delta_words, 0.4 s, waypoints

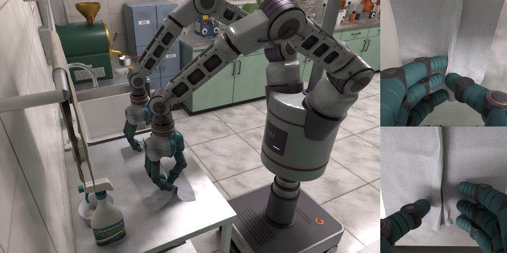R -240 799 1168, 1 100 1, -90 1 -43, 49, tips 0 -40 232, 37 38 235, 0 38 235, -37 38 235. L -99 754 829, 0 100 0, 90 0 43, 0, tips 0 17 231, 37 -5 233, 0 -11 235, -37 -3 232. Camera 1695, 0 52 86, 100 0 0

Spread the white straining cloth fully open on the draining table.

R left 1 down 10 away 1 tipaway 0 open 1t500501500i500500501m500500500r500500500 L right 0t500494497i500500500m500507498r500500501
